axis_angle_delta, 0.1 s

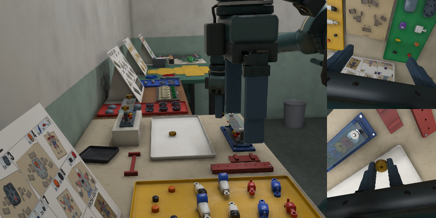R 360 -258 129, 1 0 -100, 35 94 0, 23. L 426 376 305, 0 0 -100, 0 100 0, 110. Base. Camera 514 790 429, 2 -97 -26, -100 -1 -4

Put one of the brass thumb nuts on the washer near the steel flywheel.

right position: -2.6 -0.8 0.0; rotation: -0.01 0.02 1.00 9.5; gripper: 0.0
left position: 0.0 0.0 0.0
base: 0.0 0.0 0.0
